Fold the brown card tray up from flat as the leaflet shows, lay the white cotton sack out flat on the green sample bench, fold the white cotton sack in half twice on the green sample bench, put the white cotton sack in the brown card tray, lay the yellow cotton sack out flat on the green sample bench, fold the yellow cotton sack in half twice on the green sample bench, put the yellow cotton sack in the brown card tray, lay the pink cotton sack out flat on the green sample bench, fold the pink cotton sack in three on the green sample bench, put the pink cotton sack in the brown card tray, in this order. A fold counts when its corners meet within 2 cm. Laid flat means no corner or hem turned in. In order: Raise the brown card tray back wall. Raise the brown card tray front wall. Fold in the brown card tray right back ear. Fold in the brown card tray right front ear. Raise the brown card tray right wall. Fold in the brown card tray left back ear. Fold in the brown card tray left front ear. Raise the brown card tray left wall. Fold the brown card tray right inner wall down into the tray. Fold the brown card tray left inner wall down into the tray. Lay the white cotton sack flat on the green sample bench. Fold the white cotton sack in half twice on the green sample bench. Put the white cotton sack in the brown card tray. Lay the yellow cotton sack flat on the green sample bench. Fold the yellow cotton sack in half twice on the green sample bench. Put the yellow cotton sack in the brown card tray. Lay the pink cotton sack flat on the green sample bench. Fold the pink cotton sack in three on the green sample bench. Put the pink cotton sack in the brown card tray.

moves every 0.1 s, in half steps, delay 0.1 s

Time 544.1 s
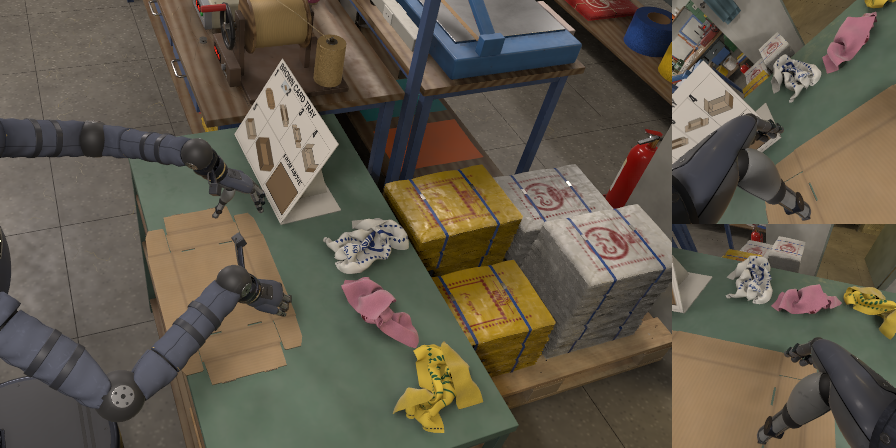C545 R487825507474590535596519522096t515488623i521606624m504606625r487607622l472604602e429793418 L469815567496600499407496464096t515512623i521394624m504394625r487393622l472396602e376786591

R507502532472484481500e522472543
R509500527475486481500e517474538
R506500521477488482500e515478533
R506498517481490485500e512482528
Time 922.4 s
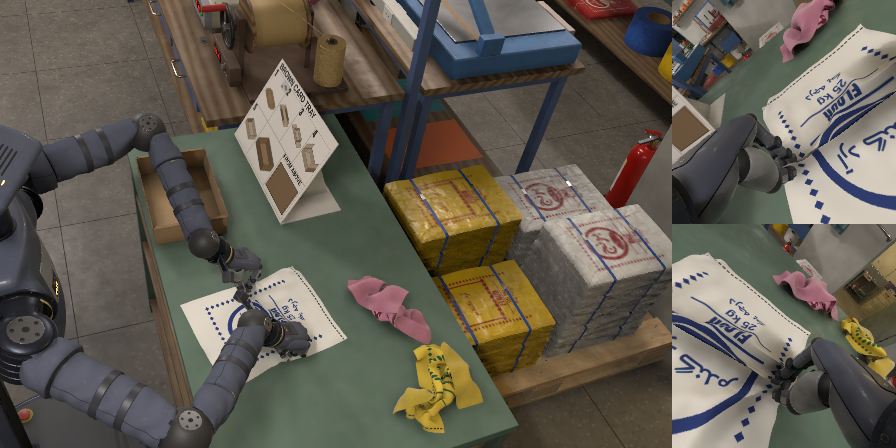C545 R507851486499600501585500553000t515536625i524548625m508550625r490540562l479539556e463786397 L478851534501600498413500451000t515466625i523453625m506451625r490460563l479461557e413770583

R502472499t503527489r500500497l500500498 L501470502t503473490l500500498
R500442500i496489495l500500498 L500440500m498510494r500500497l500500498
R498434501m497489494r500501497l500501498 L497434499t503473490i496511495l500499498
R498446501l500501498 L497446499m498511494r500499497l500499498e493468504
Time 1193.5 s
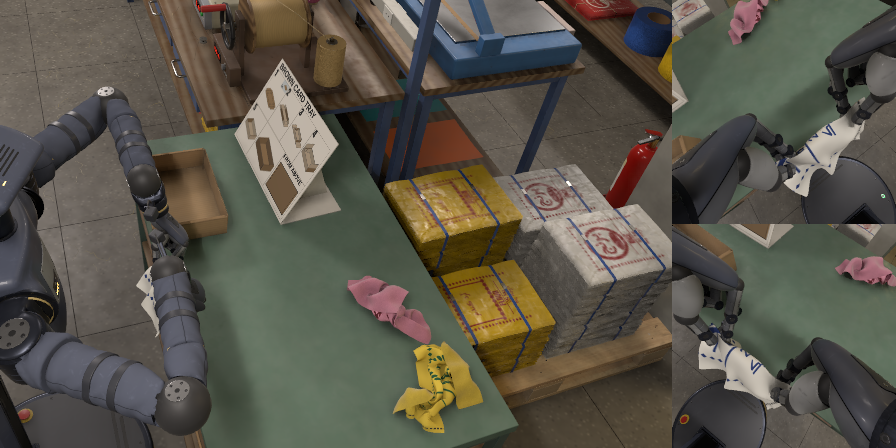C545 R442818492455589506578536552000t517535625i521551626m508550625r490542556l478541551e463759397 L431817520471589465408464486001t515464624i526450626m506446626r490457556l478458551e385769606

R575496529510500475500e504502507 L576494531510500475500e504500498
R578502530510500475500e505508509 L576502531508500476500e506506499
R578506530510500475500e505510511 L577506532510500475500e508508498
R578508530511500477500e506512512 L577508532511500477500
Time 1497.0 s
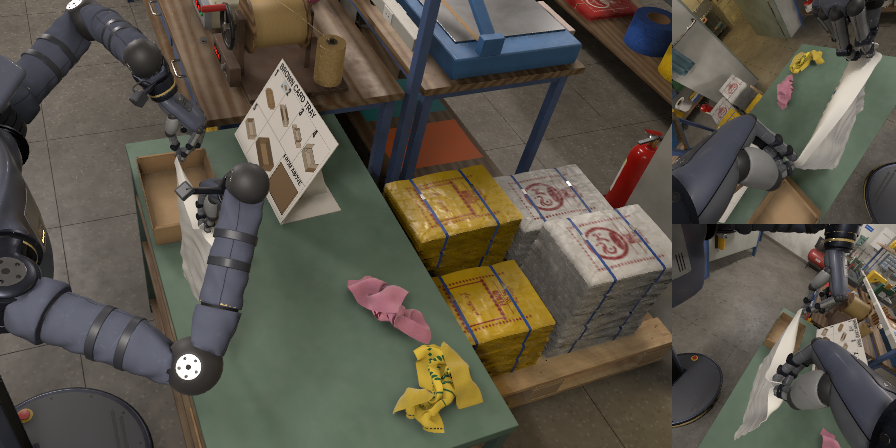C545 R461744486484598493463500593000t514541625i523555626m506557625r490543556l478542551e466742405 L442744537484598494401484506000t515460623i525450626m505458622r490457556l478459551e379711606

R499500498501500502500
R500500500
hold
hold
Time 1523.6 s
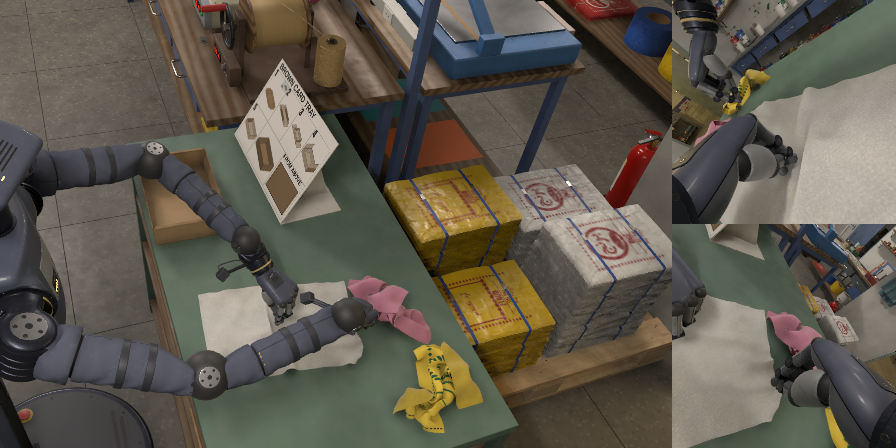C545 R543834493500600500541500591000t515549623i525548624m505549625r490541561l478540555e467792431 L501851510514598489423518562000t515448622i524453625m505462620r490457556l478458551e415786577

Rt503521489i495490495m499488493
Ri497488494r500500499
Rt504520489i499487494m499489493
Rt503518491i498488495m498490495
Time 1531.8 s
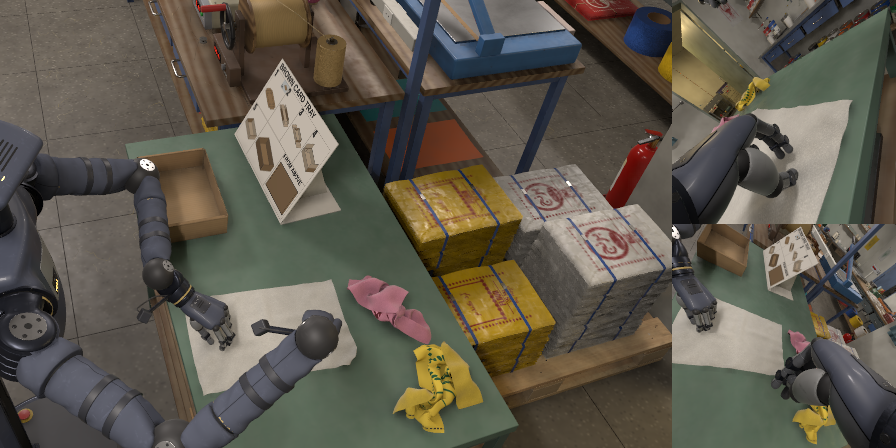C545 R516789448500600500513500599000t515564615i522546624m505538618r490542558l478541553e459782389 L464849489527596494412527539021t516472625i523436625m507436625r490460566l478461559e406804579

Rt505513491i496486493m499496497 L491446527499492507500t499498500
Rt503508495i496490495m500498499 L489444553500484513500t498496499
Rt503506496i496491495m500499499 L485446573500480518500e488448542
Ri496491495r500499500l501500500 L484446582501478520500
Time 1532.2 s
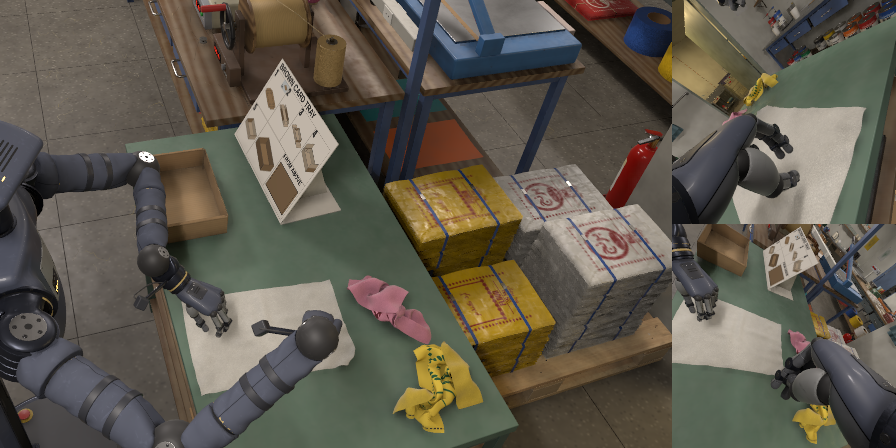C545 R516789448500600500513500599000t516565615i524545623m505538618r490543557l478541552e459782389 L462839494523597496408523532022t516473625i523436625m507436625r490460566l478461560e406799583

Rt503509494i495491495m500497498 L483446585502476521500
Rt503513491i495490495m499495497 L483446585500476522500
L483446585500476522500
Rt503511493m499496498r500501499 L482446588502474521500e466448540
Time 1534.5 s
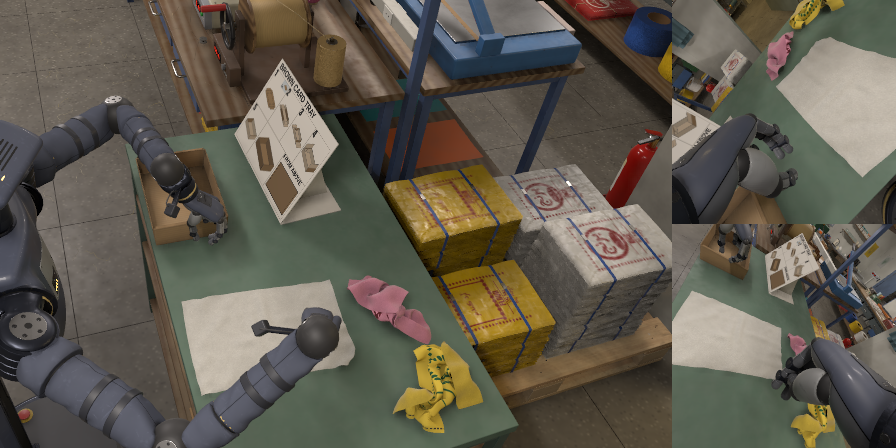C545 R516789450501600503509497600000t515566614i522545623m505537617r490543557l479541552e460782389 L452812539486599499401486490020t515471624i523436625m507436625r490460566l478461560e390775603

R494492546520482487500e499504498
R491488554524480486500e500504500
R489484562530476485500e500502500
R488480569536476482500e499502498
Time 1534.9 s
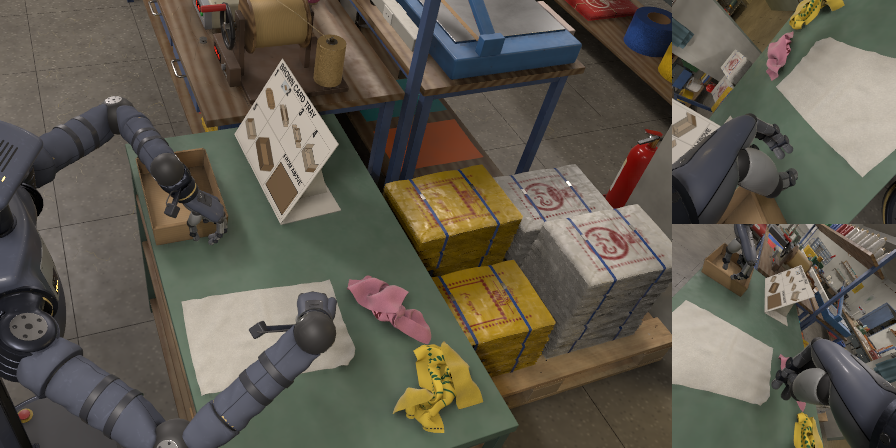C545 R515787461510598519494481598000t515566614i522545623m505537617r490543557l479541552e460783390 L452812539486599499401486490020t515471624i523436625m507436625r490460566l478461560e390775603

R486474574540478482500e497508499
R484470575544480480500e497510499
R483464576548482480500e497510499
R486460574551488481500e496508497
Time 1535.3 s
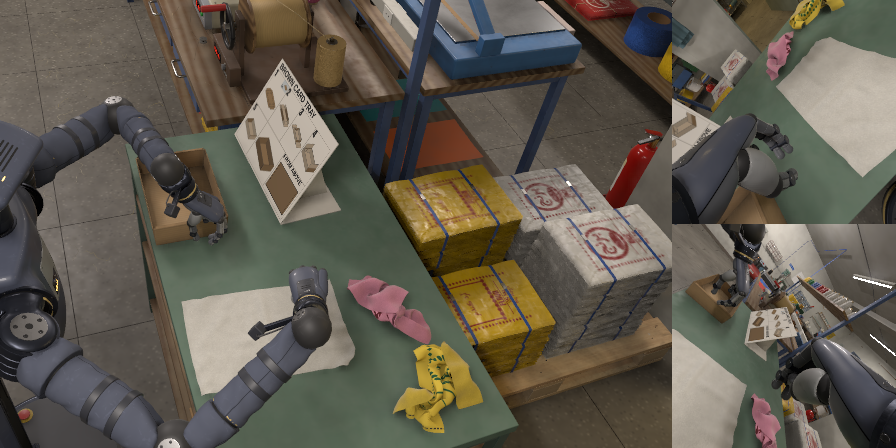C545 R512780479518585550473455585000t515566614i522545623m505537617r490543557l479541552e460784390 L452812539486599499401486490020t515471624i523436625m507436625r490460566l478461560e390775603

R491456570552494483500e497508499
R496456563552502487500e497510499
R503460555551512490500e495510496
R516468545546520494500e496510497
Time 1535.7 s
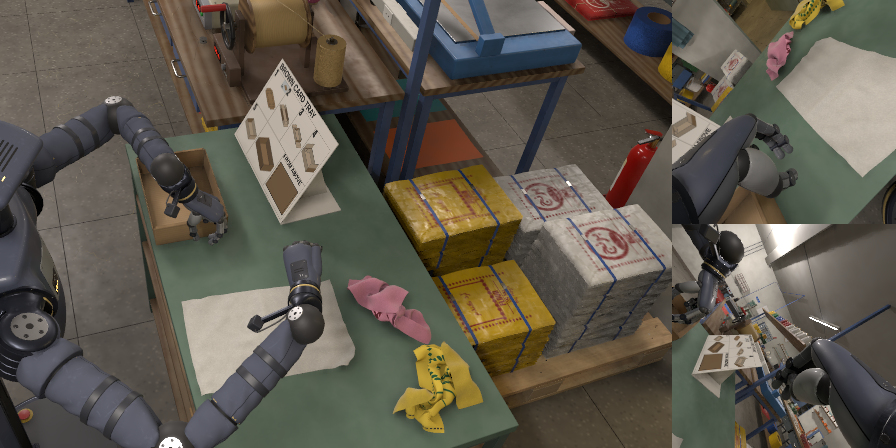C545 R511769495526558578465431563000t515566614i522545623m505537617r490543557l479541552e459785390 L452812539486599499401486490020t515471624i523436625m507436625r490460566l478461560e390775603

R529480535540528500500e497510499
R538494526530536505500e497510499
R546508515519542511500e499502498
R547516503513544516500e495498491
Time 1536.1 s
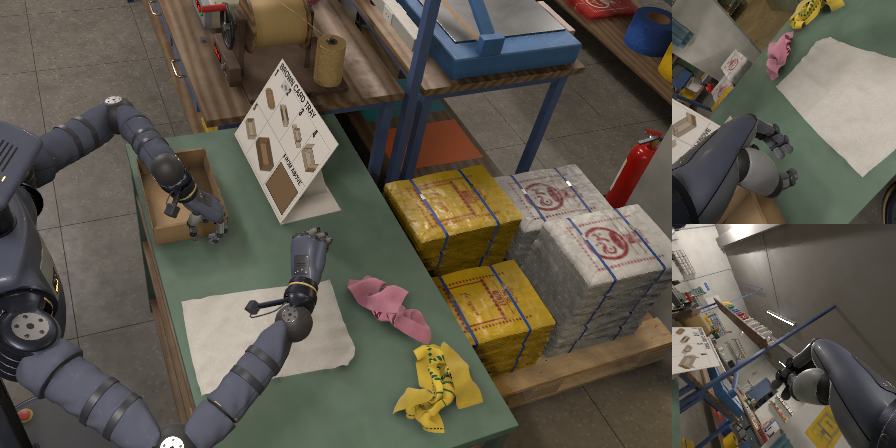C545 R519765502544537582479416550000t515566614i522545623m505537617r490543557l479541552e459787390 L452812539486599499401486490020t515471624i523436625m507436625r490460566l478461560e390775603

R546516490506544521500
R545514477502546526500
R544508467502546530500e500478491
R545508457501546533500e497484490
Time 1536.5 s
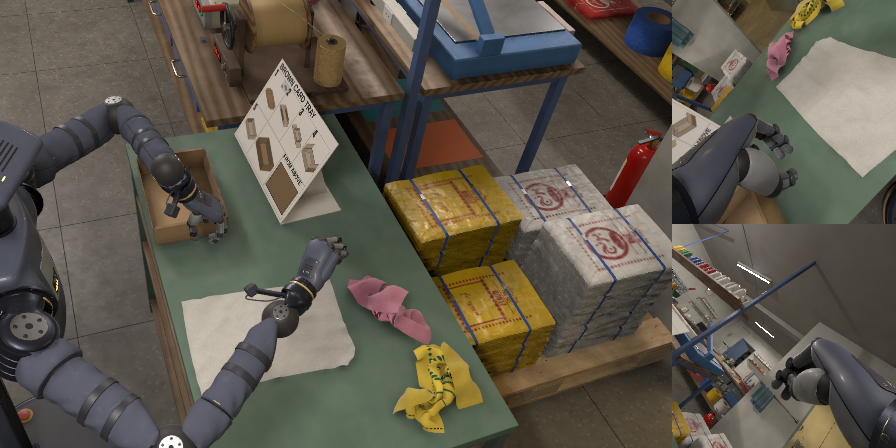C545 R530769498562543565510413548000t515566614i522545623m505537617r490543557l479541552e458785388 L452812539486599499401486490020t515471624i523436625m507436625r490460566l478461560e390775603

R543516451496544536500e500484496
R535526451492542538500e502486499
R526538449490538541500e503488501
R511544452485534541500e503486501
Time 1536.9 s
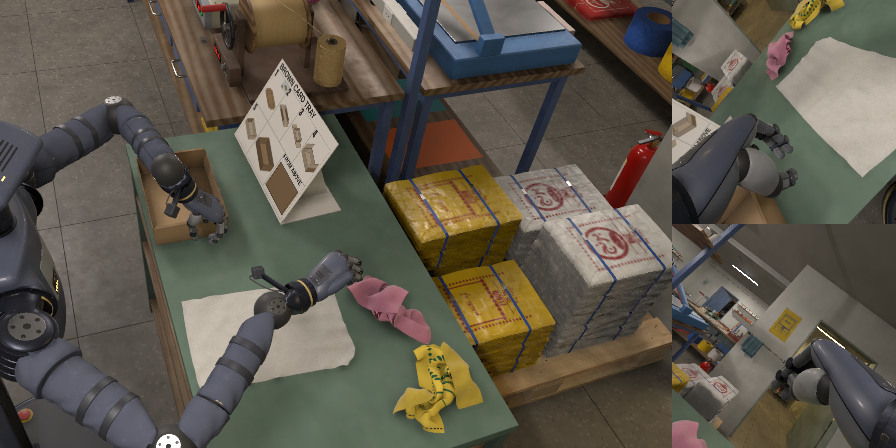C545 R538775487565563543548422541000t515566614i522545623m505537617r490543557l479541552e458781387 L452812539486599499401486490020t515471624i523436625m507436625r490460566l478461560e390775603

R497548454482528543500e503484501
R484550459479522542500e504488503
R474550462478518540500e504490503
R468544464480512540500e502492504 Le499496503
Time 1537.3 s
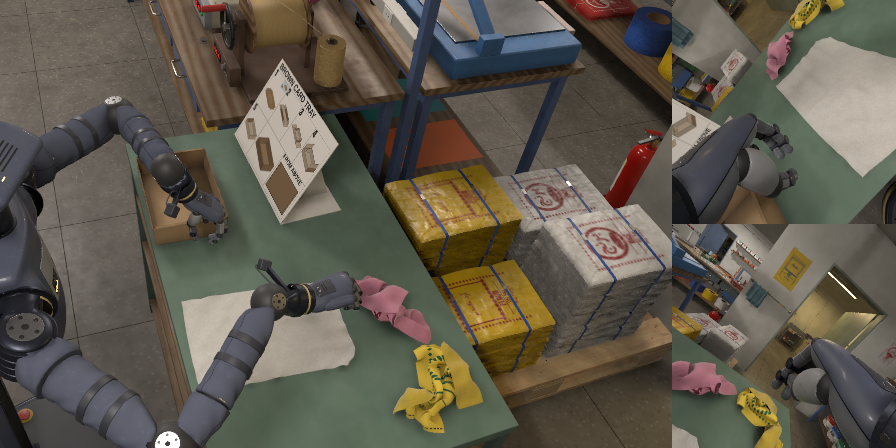C545 R536787476547585522577448538000t515566614i522545623m505537617r490543557l479541552e459779387 L452812539486599499401486490020t515471624i523436625m507436625r490460566l478461560e390775603

R465540466480508540500e502496504
R463534472482504539500e503496505
R464530478484500535500e504498507
R469520482487496531500e504498507
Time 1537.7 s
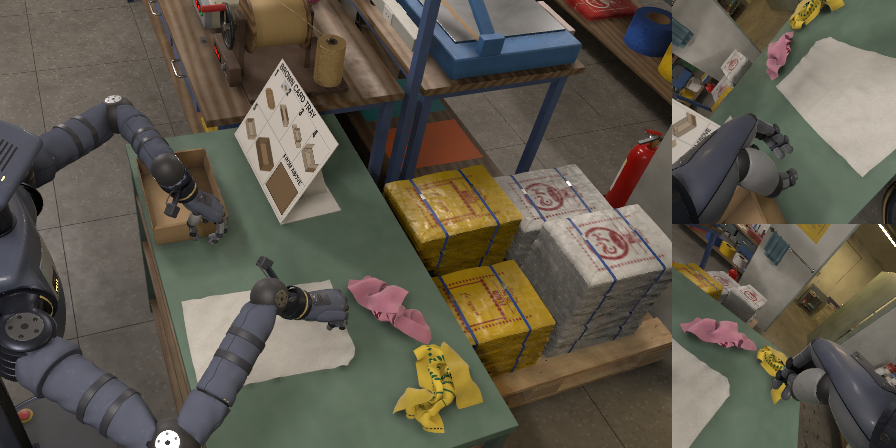C545 R527795469522597507589477539000t515566614i522545623m505537617r490543557l479541552e459778387 L451812539486599499401486490020t515471624i523436625m507436625r490460566l478461560e389775603

R473516487489494526500
R478510491492496520500
R483504493497496515500
R488502495498496510500
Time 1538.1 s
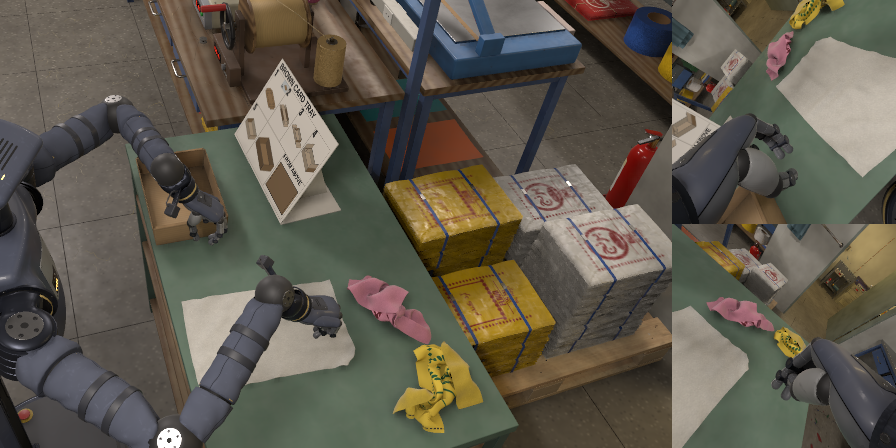C545 R521799466504600501590496543000t515566614i522545623m505537617r490543557l479541552e460777388 L452812539486599499401486490020t515471624i523436625m507436625r490460566l478461560e389774603

R494502496498498505500
hold
hold
hold
hold
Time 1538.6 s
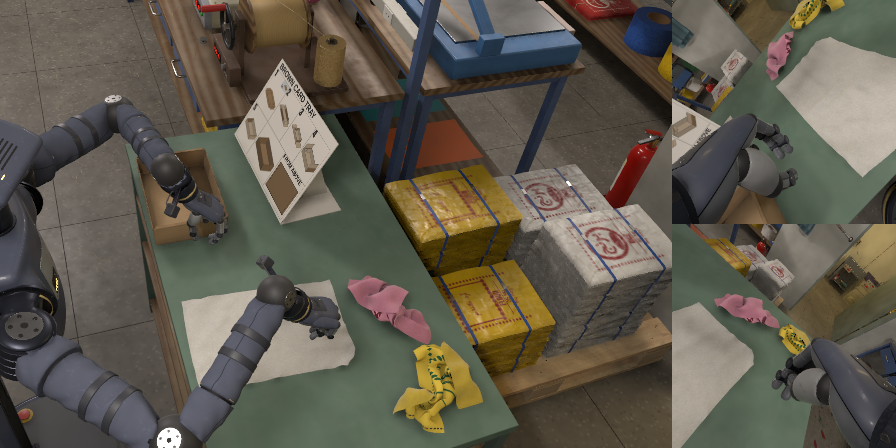C545 R520799466500600500590500544000t515566614i522545623m505537617r490543557l479541552e460777388 L452812539486599499401486490020t515471624i523436625m507436625r490460566l478461560e389774603

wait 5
R504520507500502500500t504509494 L516504501499504498500
R506544517500506500500t503497501i499497498m500506503r500499502l500500501 L535510502500510496500
R511570526500508500500t501471510i503516503m501521507r500500504l500500503 L554518504499516494500
R515586533500510500500t499450511i502532503m501540508r500497505l501498506 L568522506498520492500
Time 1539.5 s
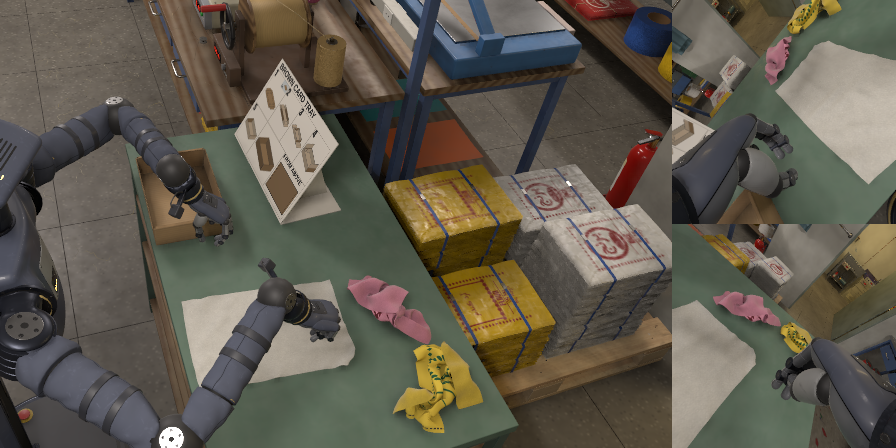C545 R521805468500600500591500542000t515566614i523546623m505539618r490542558l478541552e460779390 L457813539488599500401488495020t515471624i523436625m507436625r490460566l478461560e390775603

R516594537500512500500t499450512i502532503m501537508r500498506 L575522507500522491500
R515596537500512500500t499450513i502527503l500499504 L575522507499522489500
R514596536500512500500t499453513i502527505m501531510r500501503 L574522505499524489500
R513594534499512498500t500470503i499517500m501517501r500500502 L572522504499522489500
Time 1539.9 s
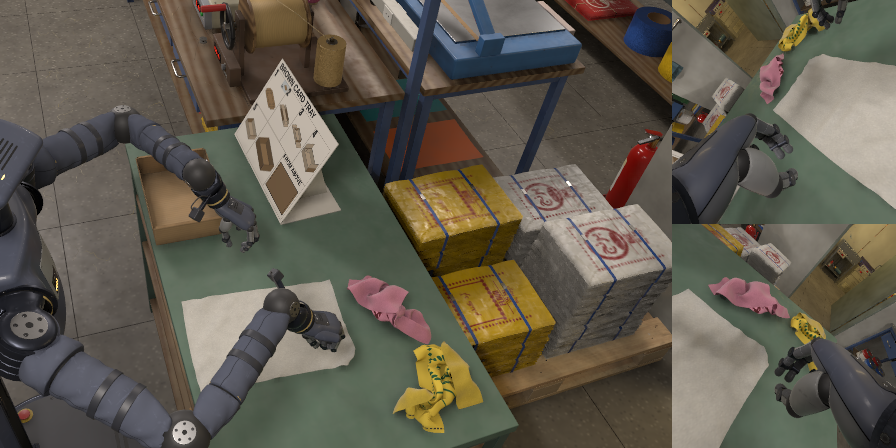C545 R524826476499600500594501534027t515529624i525571626m506572625r490540564l479539558e462787396 L473818540494600500401494512020t515471624i523436625m507436625r490460566l478461560e394779600

R511584530501510497500m501508500 L560518503500518491500
R507574523502506499500 L545514504499514494500
R504558512500504500500m500501500e500518513 L523506502
R501544502e500512504 L506500499e502498499
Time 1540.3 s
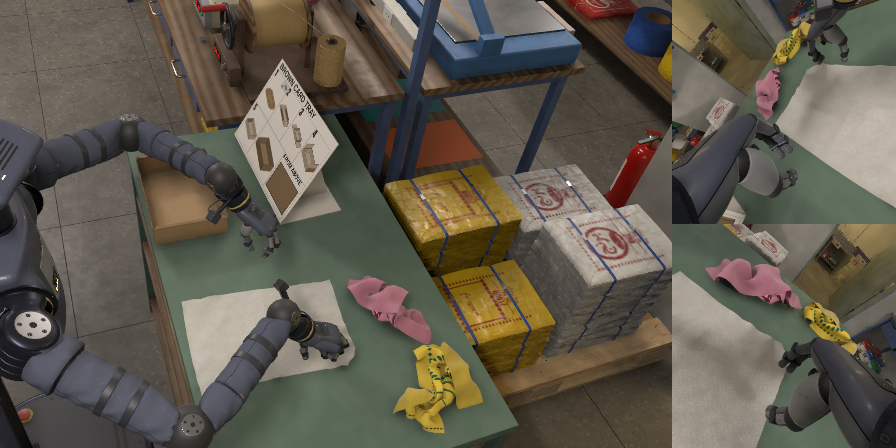C545 R526844482499600500596501528055t515512624i524582625m507582625r490540566l478540559e462796404 L485822541499600500403499524020t515471624i523436625m507436625r490460566l478461560e398782596

R500530500 L500498500501500497500e499494503
R497522499
R498512501
hold
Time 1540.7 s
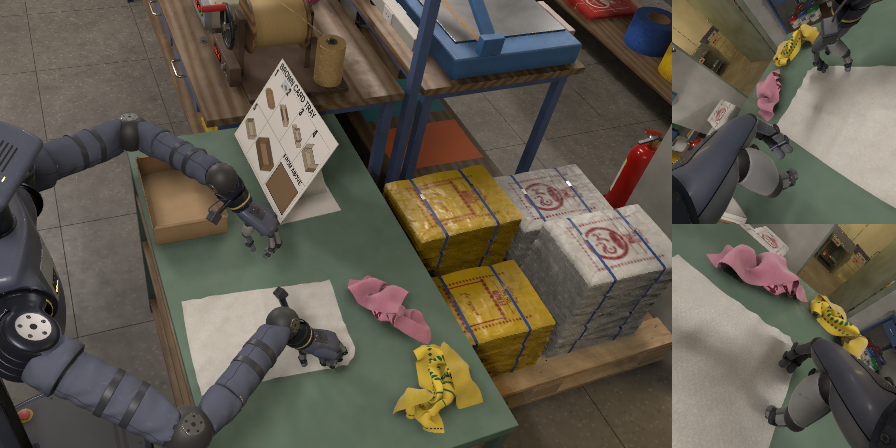C545 R526850482500600500596500527056t515511624i524582625m506582625r490540566l478540559e462798405 L485822541500600501403500524020t515471624i523436625m507436625r490460566l478461560e399782596

R500500500
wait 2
R500502500
R500506500
R500508500
R499508498
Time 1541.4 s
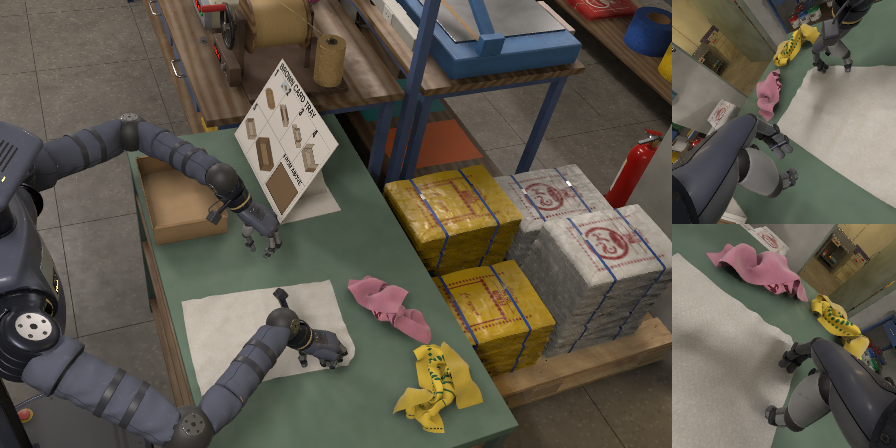C545 R527851482500600500596500527056t515511624i524582625m506582625r490540566l478540559e462799405 L485822541500600501403500524020t515471624i523436625m507436625r490460566l478461560e399782596

R499510498500500500500
Rm500501501
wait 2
Rt500506500i500495500m500496500
Rm500495500
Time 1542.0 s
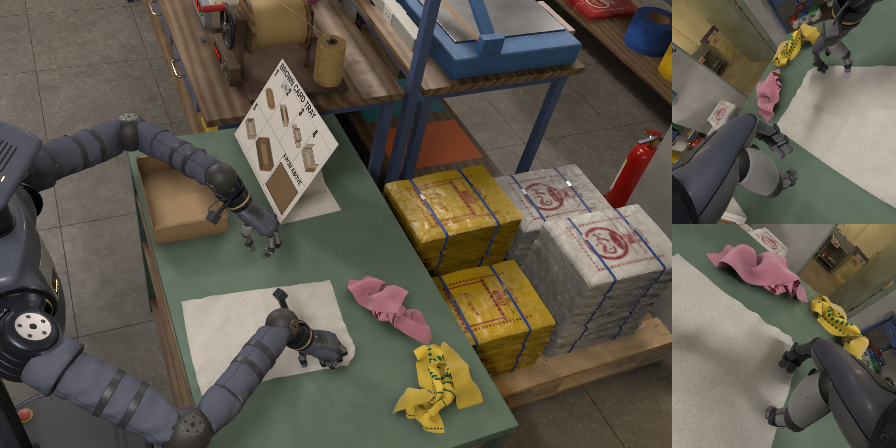C545 R527851482500600500596499527056t515511624i524582625m506582625r490540566l478540559e462799405 L485822541500600501403500524020t515471624i523436625m507436625r490460566l478461560e399782596

Ri500495500
Rt501505500i500495500m500496500
Rm500496500
Rt500504500i500496500m500496500
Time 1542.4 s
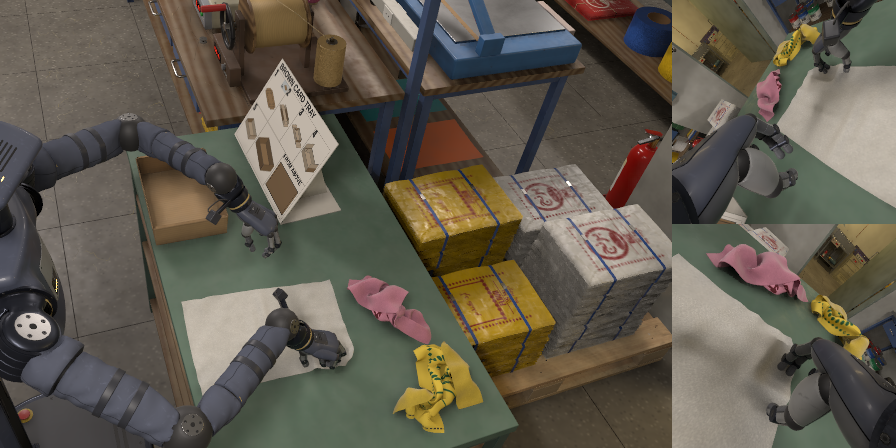C545 R526851482500600500596500527045t515515624i524576625m506576625r490540566l478540559e462799405 L485822541500600501403500524020t515471624i523436625m507436625r490460566l478461560e399782596

Rt500504500i500496500m500496500
R500508500t500504500i500496500m500496500
Rt500504500i500496500m500496500
R499510498t501505500i500496500m500496500
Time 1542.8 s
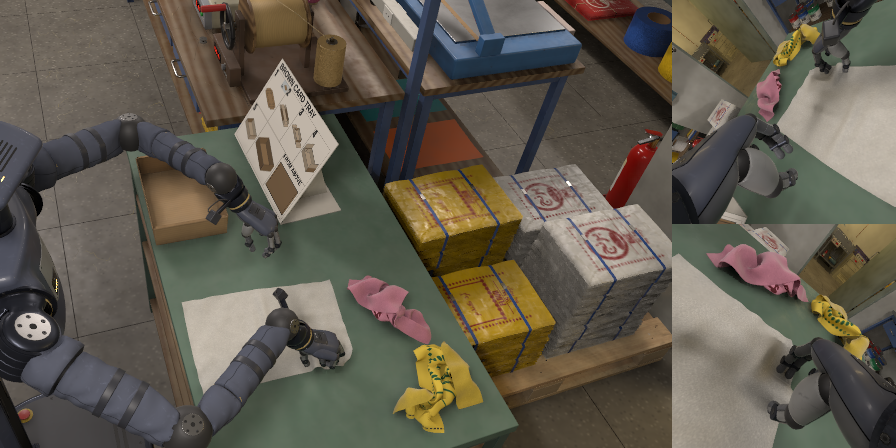C545 R526851482500600500596500527038t514518624i524571625m506571625r490540566l478540559e462799405 L485822541500600501403500524020t515471624i523436625m507436625r490460566l478461560e399782596

Ri500496500m500496500
Rt501504500i500496500m500496500
Rt501504500i500496500m500496500
Rt500504500i500496500m500496500
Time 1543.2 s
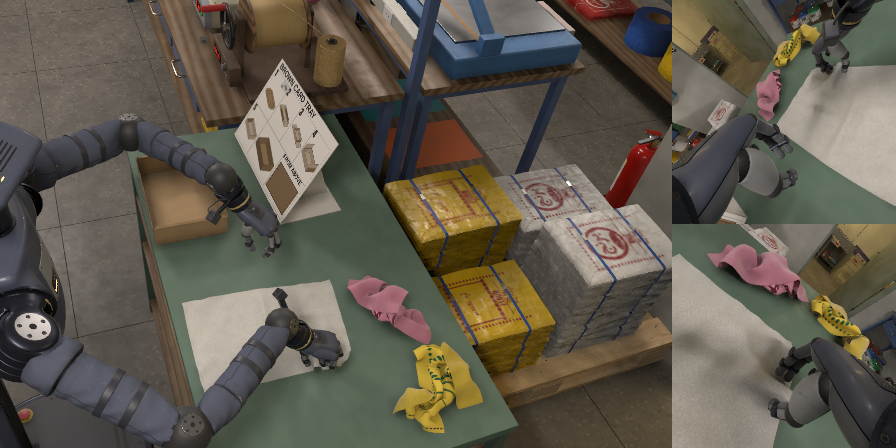C545 R526851482500600500596500527031t515521624i524567625m506566625r490540566l478540559e462799405 L485821541500600501403500524020t515471624i523436625m507436625r490460566l478461560e399782596

Rt500505500i500496500m500496500
Ri500496500m500496500
Rt500505500i500496500m500496500
Rt501505500i500496500m500496500
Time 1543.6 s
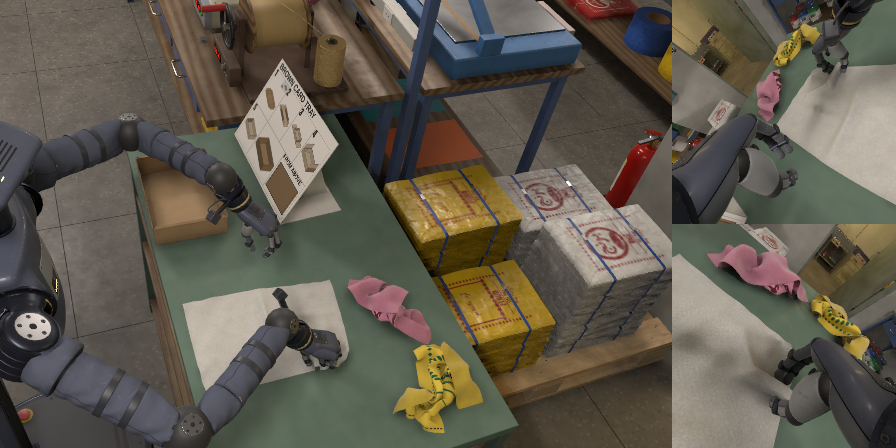C545 R526851482500600500596500527023t514524624i524562625m506561625r490540566l478540559e462799405 L485822541500600501403500524020t515471624i523436625m507436625r490460566l478461560e399782596

Ri500496500m500496500
Rt501505500i500496500m500496500
Rt500505500i500496500m500496500
Rt500505500i500496500m500496500
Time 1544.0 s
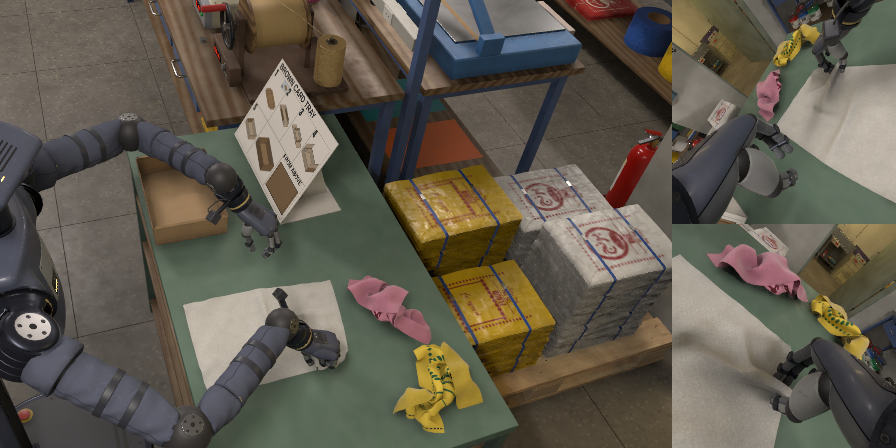C545 R526851482500600500596500527012t515529624i524556625m506556625r490540566l478540559e462799405 L485822541500600501403500524020t515471624i523436625m507436625r490460566l478461560e399782596

Rt500505500i500495500m500496500
Rt500505500i500495500m500496500
R501510497t500501500i500495500m500495500
Ri500495499m500494500
